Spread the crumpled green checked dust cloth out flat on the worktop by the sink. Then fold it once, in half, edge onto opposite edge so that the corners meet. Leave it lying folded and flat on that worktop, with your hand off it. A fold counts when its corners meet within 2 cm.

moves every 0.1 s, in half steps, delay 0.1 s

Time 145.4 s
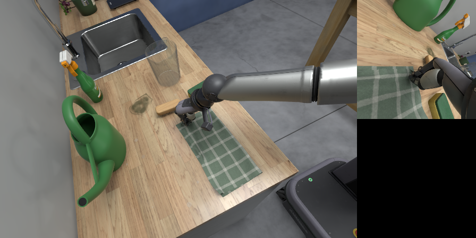C555 R485630339500600500407500536000t510539601i519540605m502543605r490542602e576568311

R469500506t501503499i501500500m500499499r500496500
R467498509t503516493i499491496m501495497
R469498506t505527485i497485492m501491495
R475500507t505527484
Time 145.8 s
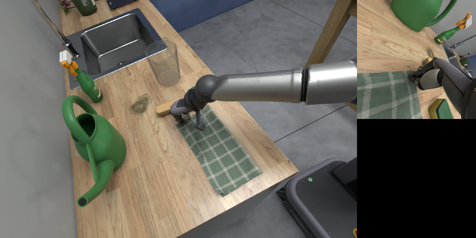C555 R480631340500600500407500536000t511543600i520537604m502543605r490539602e573574317

R481502505
R490504503t505517488i499488492m502493496
R494502502t506516489i500488493
R499486498
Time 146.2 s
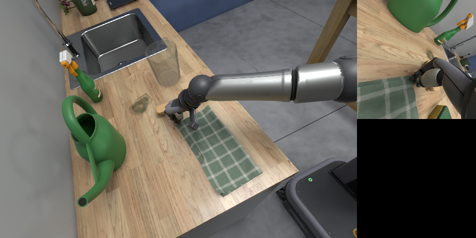C555 R477632341500600500407500536000t510551597i517534602m502541604r490538602e572577321

R501464498t507517490i499489494
R512440482501496502500
R524428460501490502500t507517489i499488493
R543434430500482500500
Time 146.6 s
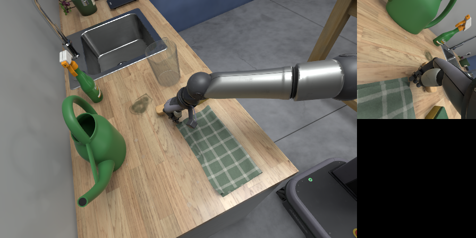C555 R477626340500600500406500535000t510551598i517536603m502541604r490538602e573572318

R558448408502474499500e547422413
R566464393502470499500t505514490i499489493r500504500e554428411
R569474388500468500500t504508497i500493496m502495498e561434419
R571478387500468500500t503500501i501498498m502498499e562438429
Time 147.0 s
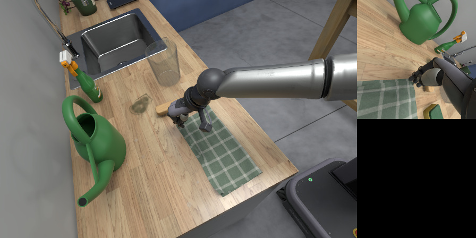C555 R485619326499600500402499522000t510552598i517535602m502541604r490540602e581560305

R570478385499466498500t502493505i502502500m502500500
R570478385501466498500t501488506i503504500m501500500e563438456
R570478385502468499500e561434473
R569480388500468500500t498489504i501502499e556434487
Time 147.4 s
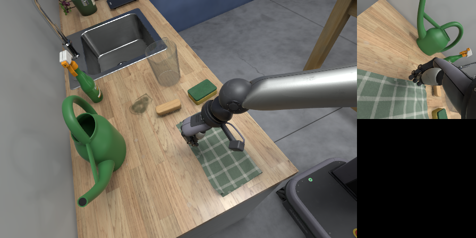C555 R496616308500600500400500504000t512550601i519539602m503542605r490542602e591550297

R567480395500470500500t498487504i501503500e551440497
R556482410499474498500t498488504e540452504
R543486430499480498500t498491504i501501501m500499500e529464507
R527490455t497490504e516478506
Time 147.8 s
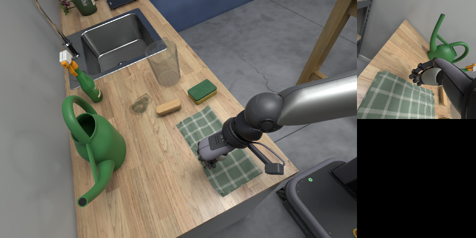C555 R505613293500600500401500488000t512549601i519539601m503542605r490542602e598542296

R515494477500494500500t497489503i502502501
Rt497488503i502503501m501501500
hold
Rt497492502i501501500m501500499
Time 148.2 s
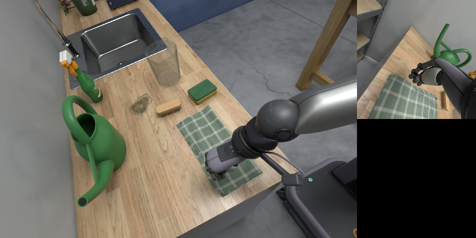C555 R507612289500600500401500485000t513547601i521540602m503541605r490542602e599540297

Rt496493503i501500501
R501500498
R501514498
R500530494t496490503i500502500m500500501e486506510
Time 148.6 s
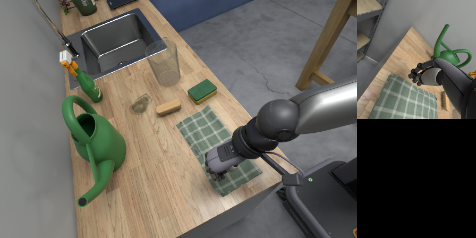C555 R507612289500600500401500485000t513547602i522540602m504541605r490542602e599541297

R500552492
R499568488i500502501
R501568487m500501500
R501558489t495491503
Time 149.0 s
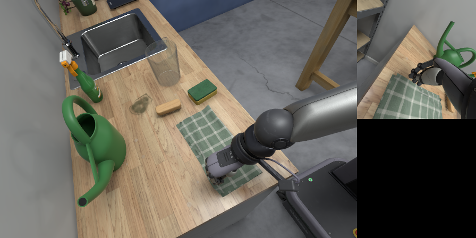C555 R507621287500600500401500485000t513546602i521541603m504541605r490542602e596544298

R502544493t495490503
R501532496i501502500
R501526498
R501522496t495490502
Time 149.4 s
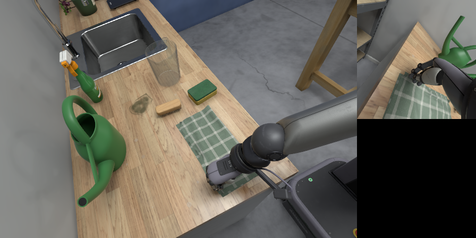C555 R507628286500600500401500485000t513546603i521541603m504541605r490542602e593546298

R499516488t495491502i501501501
R496510478
R493506473t495494501i501500500m500500499
R492502469t497507498i499494498m500497498r500496500
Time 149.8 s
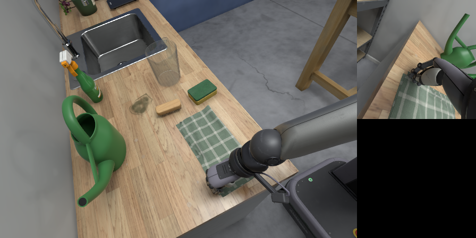C555 R506631284500600500401500485000t513546602i522541603m504541605r490542602e593549296

R494504477t500519490i497487495m500493496
R496506485t502525484i496485493m501491495
Rt503523484i498485492
Ri501484491
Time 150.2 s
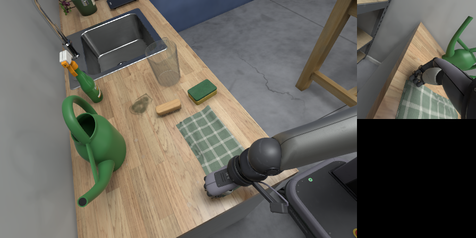C555 R505632281500600500401500485000t509552600i516537602m502541604r490538602e592552294

Ri501485492
R504498499t507519486i500485492
R504480499m503491495
R502458501t507519487i499484491
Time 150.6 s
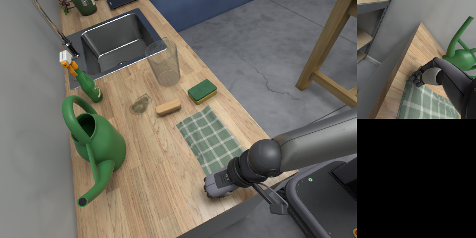C555 R505632281500600500401500485000t510553599i517537603m502540604r490538602e592551294

R493436527
R481428559
R470440595
R462458620i498484491
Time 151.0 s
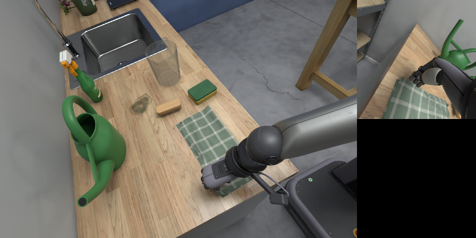C555 R503622288500600500401500485000t510553599i517537603m502539604r490538602e593546299

R458474634t503496501i500498500m502499500r500504500e462486587
R455482641t503492502i501501501m501500500e459496592
R456486643t502489504i501501501m501501501e459506592
R456486643t500485506i501503500m500503501e461514593
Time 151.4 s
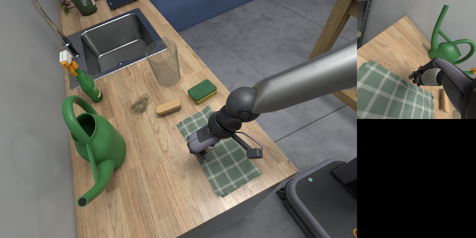C555 R495619309500600500401500484000t512549599i519540605m503539604r490542602e586545313

R457486640t499487506i500502500e465520591
R460486633i501503499e467528586
R466488613t499487505e472530572
R474490588t498487505i501503498e478528556
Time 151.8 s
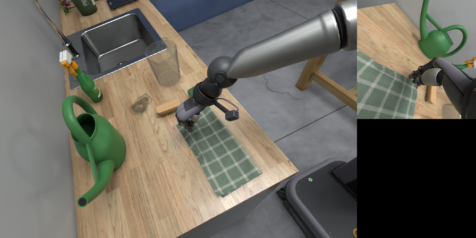C555 R488617330500600500401500484000t512548601i519540604m503540604r490542602e581549327

R486492554t498490504i501502499m500501500e487518535
R493494527t498491503i501501500e493512519
Rt497488504i501502501m500502501e496506507
hold
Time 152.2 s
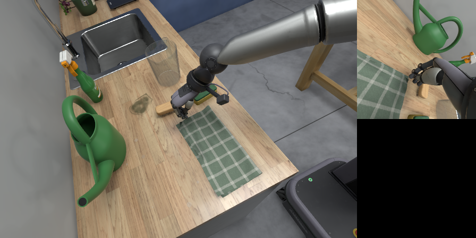C555 R486616337500600500401500484000t512549601i520540602m503540605r490542602e579551331

R502498501i501503501
Ri502503501
hold
Rt496488503
Rm500501500
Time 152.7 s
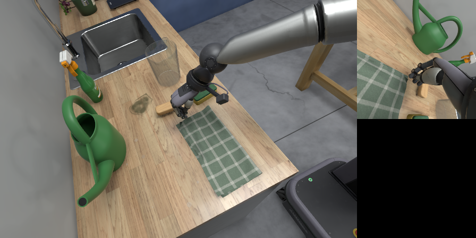C555 R486616338500600500401500485000t513547602i521541603m503540605r490542602e579551331

Ri501502501
Rt496492503i501500501m500501500
R501512498m500501500
R499530498
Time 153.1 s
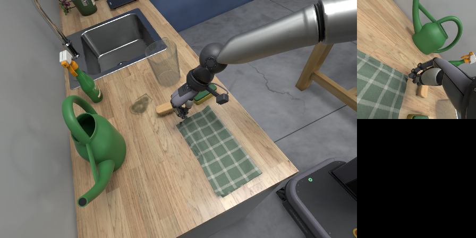C555 R486616337500600500401500485000t513547602i522541603m503540604r490542602e579551331

R498550499t496489503i500502501m500502501
R498560501i500503501
R498556501t495489503
R500544500
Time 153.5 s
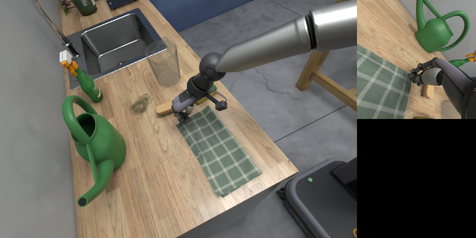C555 R485625338500600500401500485000t513545603i522542604m503540604r490542602e577555332

R501534498
R502526499
R494518500
R484510502
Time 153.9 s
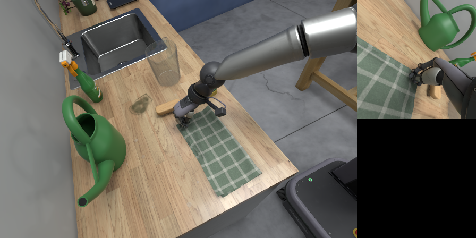C555 R485630338500600500401500485000t512545603i522542604m503540604r490542602e576558333

R474504505
R471502506t497495501i500497499m500501500r500498500
R472502505t498506497i498492497m500498499r500496500
R478502504t501518489i497486494m501494496
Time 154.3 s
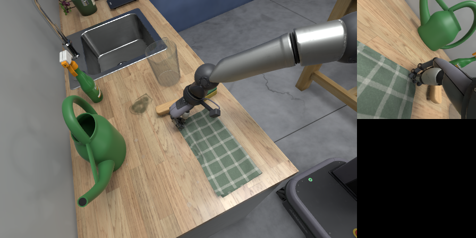C555 R480631339500600500401500485000t513546602i522540603m503540604r490540602e573565333

R486504502t503526483i495484492m501491495
R494504500i498484492
Ri500484492
hold
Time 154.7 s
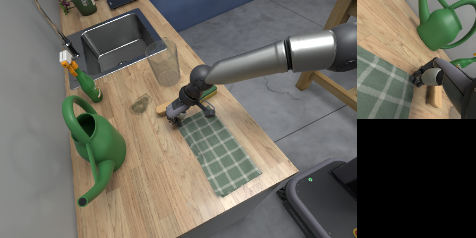C555 R478632339500600500401500485000t511549601i517537603m504536602r490538602e572569334

R502500499
Rt506523485
Rm500495498
Ri498483491
hold
Rt506524484
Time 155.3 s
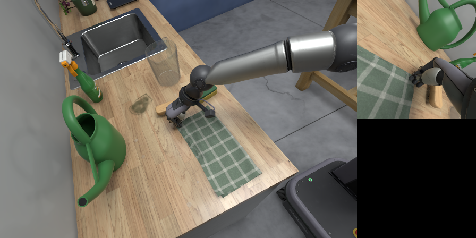C555 R478632339500600500401500485000t511549601i518538604m504536602r490538602e572569334

R502498499
R501482498
R503458497
R517430487500494500500t505517489i498487493m500498498r500502500
R537408477500488500500t503503498i499495498m499502501r500503500
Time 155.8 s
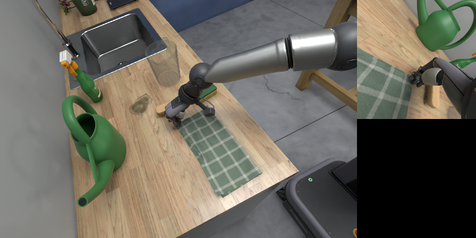C555 R479628339500600500401500484000t511549601i518538604m504536602r490538602e573566334

R566404459500480500500t502483503i500510501m500513503r499515502
R591414444500474500500t501482504i501510502m499510504r500507500e564366485
R608426431500468500500t501479504i501512501m500512503r500507500e577370487
R617434427500466500500t501482505i500509502m499513506
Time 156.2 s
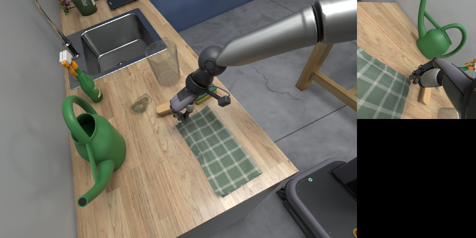C555 R490614331499600500404499472000t512546599i518540603m504535599r489548602e582546332

R618438424500464500500t500476505i502515503m499516506r500508500
R618438424499464498500t499478505i502513504m499517508r500505500
R616440425501464498500t499473505i502519505m498521508r500508500
R613442428501466498500t498476505i502515505r500501500
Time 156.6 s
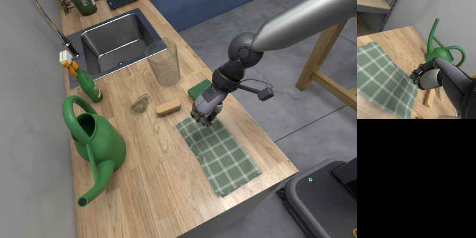C555 R508604320499600500411499454000t512545597i518540602m504535597r489555603e596530332

R597452438500470500500t498472505i503519505r500505500
R576462452499476498500t498466505i503521503m497531509r500512500
R549476468t499479501i500518500m500516502r500513500
R526486482t501487501m500514500r500510499
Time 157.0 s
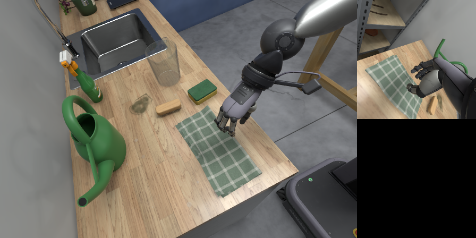C555 R521598311499600500418499442039t511513603i521565607m502564606r489566603e606523333

Rt501495501i498507499m501507500
R505496495500498500500
Ri498500500r500501500
Ri499499500
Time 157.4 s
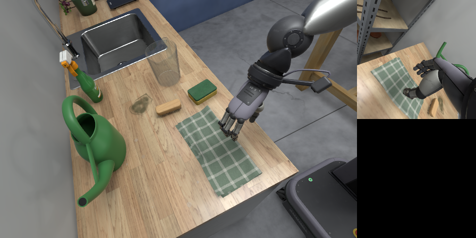C555 R522597310500600500419500441051t511507604i519572606m503571606r489571602e607523333

hold
Rt501501501i499499499
Rm501500499
hold
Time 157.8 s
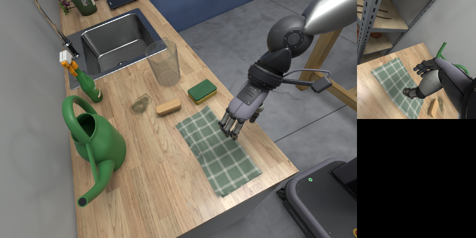C555 R522597310500600500419500441050t512508604i518570606m503571606r489571602e607523333

hold
hold
hold
hold
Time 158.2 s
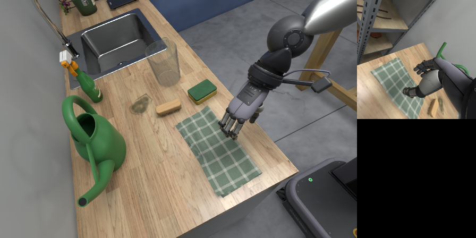C555 R522597310500600500419500441049t512508604i518570605m504570605r489571602e607523333

done
